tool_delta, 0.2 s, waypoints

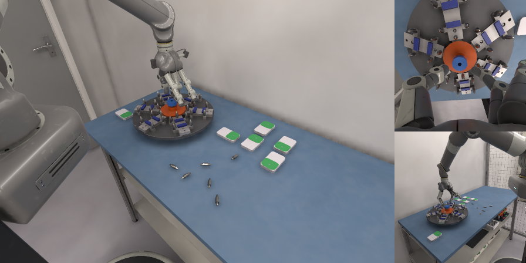R -129 408 806, -1 100 0, 61 0 -80, 51, tips 0 -38 176, 30 125 157, 0 36 178, -30 125 157. Base. Camera 556, -3 61 79, 100 5 0

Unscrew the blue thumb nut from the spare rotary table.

R499501500500501550501t500499500i500500500m500500500r500500500
